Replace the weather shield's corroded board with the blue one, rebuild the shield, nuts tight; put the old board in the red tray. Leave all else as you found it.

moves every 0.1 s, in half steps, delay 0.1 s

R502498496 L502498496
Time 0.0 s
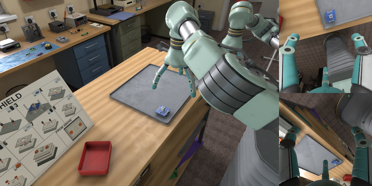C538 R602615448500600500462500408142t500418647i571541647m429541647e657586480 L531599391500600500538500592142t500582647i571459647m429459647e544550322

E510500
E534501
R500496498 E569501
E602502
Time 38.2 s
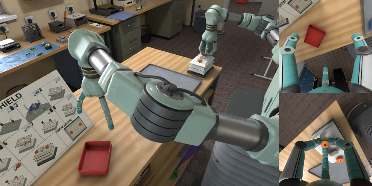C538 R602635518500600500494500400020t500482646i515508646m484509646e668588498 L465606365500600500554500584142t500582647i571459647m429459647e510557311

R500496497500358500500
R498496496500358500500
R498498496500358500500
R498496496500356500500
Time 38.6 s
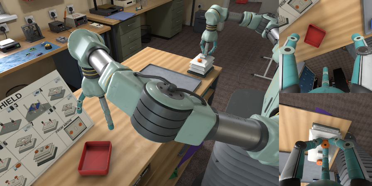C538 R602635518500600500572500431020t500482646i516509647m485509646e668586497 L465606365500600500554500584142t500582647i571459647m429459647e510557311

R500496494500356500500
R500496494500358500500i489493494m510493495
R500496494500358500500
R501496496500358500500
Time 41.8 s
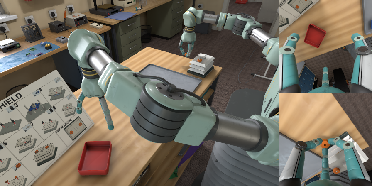C538 R571643529501600500585500448020t500482646i515508646m484509646e634589498 L464606365500600500554500584142t500582647i571459647m429459647e510557311

R485542505502540501500
R493518499502520501500t500508497i493493496m508494497
Rt500507497i494494497m506495497
hold
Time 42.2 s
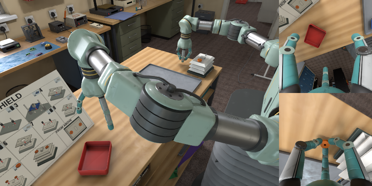C538 R568651530500600500571500429020t500482646i515508646m484509647e631592497 L464606365500600500554500584142t500582647i571459647m429459647e510557311

hold
R501516498
R501534498
R501542498
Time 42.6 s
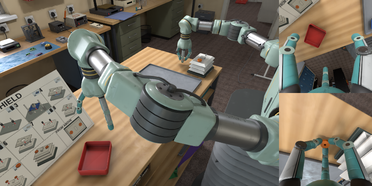C538 R568652530500600500570500429020t500481646i516508646m484509647e631594497 L464606365500600500554500584142t500582647i571459647m429459647e510557311

R503532497
R503516497
hold
hold
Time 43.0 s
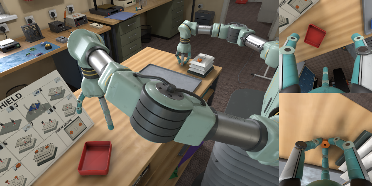C538 R568658530500600500570500429020t500481646i516508646m484509647e631596497 L464606365500600500554500584142t500582647i571459647m429459647e510557311

hold
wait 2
R501498498500498500500t500506497i495496497m504496498
Rt500502499i498499499m502499499
R500496497t500499500i501500500m499500500
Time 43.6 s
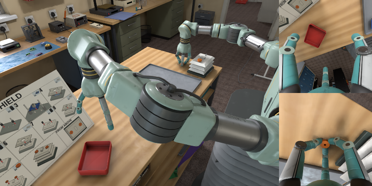C538 R568658530500600500571500429021t500481646i516508646m484509647e631596497 L464606365500600500554500584142t500582647i571459647m429459647e510557311

R500492497t500498500i502501500m498501500
R500472497500502500500t500497500i503502500m497502500
R503446497500506500500t500496500i504502500m496502500
R507416485500526500500t500495500i505503500m495503500
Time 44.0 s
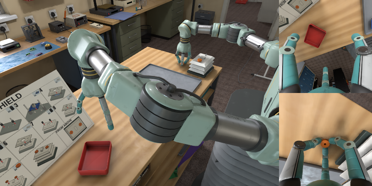C538 R568654530500600500570500428027t500477647i519510647m481510647e631594497 L464606365500600500554500584142t500582647i571459647m429459647e510557311

R515398473500552500500i504503500
R521390460500580500500m498502500
R526396454500600500500
R529418451500612500500
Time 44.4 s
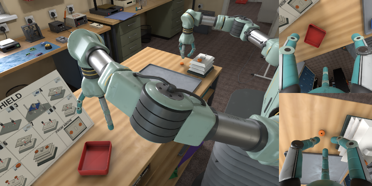C538 R571636525500600501535501406036t500474647i522513647m477513647e636586498 L464606365500600500554500584142t500582647i571459647m429459647e510557311

R531442452500616500500
R531464452498618499500
R532476454497618500500
R531486452497620500500
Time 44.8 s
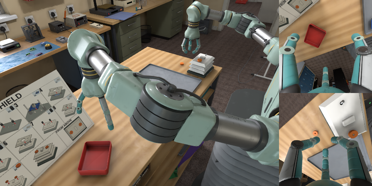C538 R576628517500600500465500406036t500474647i523513647m477513647e643585499 L464606365500600500554500584142t500582647i571459647m429459647e510557311

R531490452500618500500
R529496451500618500500
R529498451500618500500
R529502451499620502500
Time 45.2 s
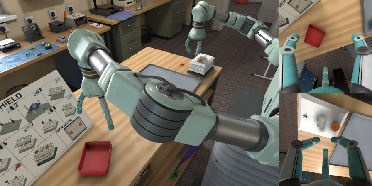C538 R582628509500600501412500453036t500474647i523513647m477513647e649589499 L464606365500600500554500584142t500582647i571459647m429459647e510557311

R528504453497616500500e517524502
R524506460498598499500e517512499
R518508468498574499500e513508501
R511506481500542500500e506504500
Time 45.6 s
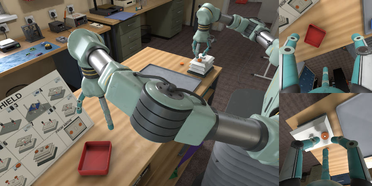C538 R586629503500600500400500509036t500474647i523513647m477513647e652592499 L464606365500600500554500584142t500582647i571459647m429459647e509556311

hold
R503498497500504500500
hold
hold
R501508496500520500500
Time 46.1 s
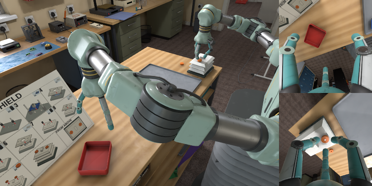C538 R587630501500600500402500522036t500474647i523513647m477513647e654592499 L464606365500600500554500584142t500582647i571459647m429459647e510557311

R503520497500540500500
R503524497500546500500
R503520497500540500500
R503512497500528500500
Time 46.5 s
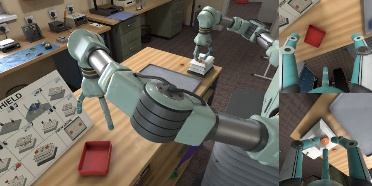C538 R587632501500600500408500539036t500474647i523513647m477513647e654595499 L464606365500600500554500584142t500582647i571459647m429459647e510557311

R501508496500520500500
R501504496500512500500
R501502496500508500500
hold
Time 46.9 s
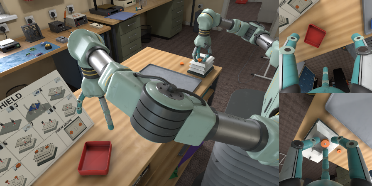C538 R587635500500600500415500552036t500474647i523513647m477513647e654597499 L464606365500600500554500584142t500582647i571459647m429459647e510557311

R501498498
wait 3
Rt500504500i496498500m504498500
Rt500505500m505497500
Rt500505500i495498500
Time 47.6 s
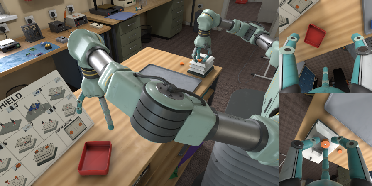C538 R587635501500600500415500553033t500476647i521512647m479512647e654597499 L464606365500600500554500584142t500582647i571459647m429459647e510557311

Rt500505500i495498500m505497500
Rt500505500i496497500m505497500
Rt500503500i496497500m502499500
R500498497500494500500t500499500i495497500m500500499
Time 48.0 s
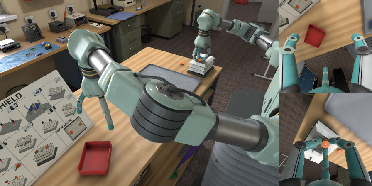C538 R587635501500600500415500553023t500480647i516509647m483510648e654597499 L464606365500600500554500584142t500582647i571459647m429459647e510557311

R500498497500456500500t500504498i496498498m506496497
R503498497500410500500t500510496i490494494m513492494
R503498497500378500500t500514494i488492492m517491492
R503496497500368500500t500512495m517493492
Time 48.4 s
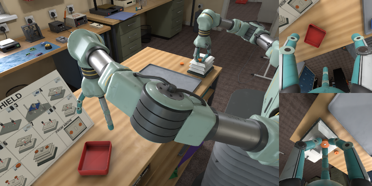C538 R587635501500600500403500523020t500481647i514509646m483508647e655595499 L464606365500600500554500584142t500582647i571459647m429459647e510557311

R503496497500366500500i489491493
R503496497499372502500t500512495i488490493m517493492
R503496497499410502500t500513493i486489491m519492490
R500496497500454500500t500515493i484488490m520490489
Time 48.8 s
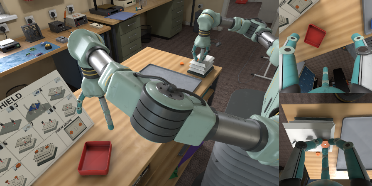C538 R587635500500600500415500447019t500482647i514509646m484508647e656592499 L464606365500600500554500584142t500582647i571459647m429459647e510557311

Rt500513494i486489491m518491490
Rt500511495i489490493m515493492
hold
R503496497500492500500m515493493
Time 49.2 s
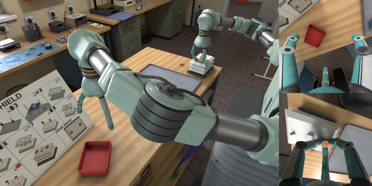C538 R587635501500600500422500437019t500482646i514509646m484509647e656592499 L464606365500600500554500584142t500582647i571459647m429459647e510557311

R503496497500452500500i488491493
R503496497500404500500
R501496496500368500500
R501496496500356500500
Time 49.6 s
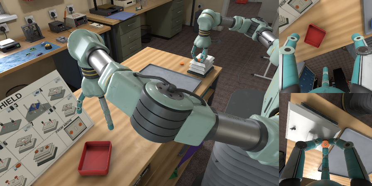C538 R587635500500600500440500420019t500482646i515509646m484509647e656591499 L464606365500600500554500584142t500582647i571459647m429459647e510557311

R501496498500354500500t500513494i486490491m517492491
R501496498500352500500t500514493i485489490m519491490
R500496497500352500500t500516493i483488489m520490489
R500496497500354500500
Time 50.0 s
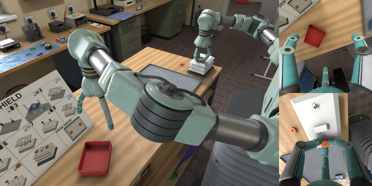C538 R587635500500600500524500403019t500482646i515509646m485509647e656587499 L464606365500600500554500584142t500582647i571459647m429459647e510557311

R500496497500354500500
R500496497500354500500m519490489
R500496497500352500500
R500496497500352500500
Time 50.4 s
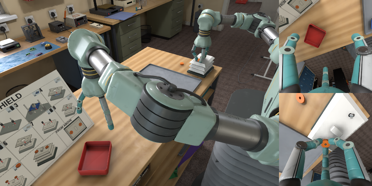C538 R587635500500600500595500468019t500483646i515509646m485509647e657584499 L465606365500600500554500584142t500582647i571459647m429459647e510557311

R500498497500354500500
R500498497499354502500
R500498497500354500500
R500498497500352500500
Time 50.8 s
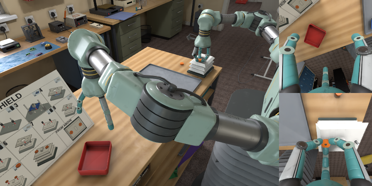C538 R587635500500600500584500554019t500483646i515509646m485509647e657581498 L465606365500600500554500584142t500582647i571459647m429459647e510557311

R500498497500352500500
R500498497500352500500
R500498497500354500500
R500498497500362500500t500514493i481486488
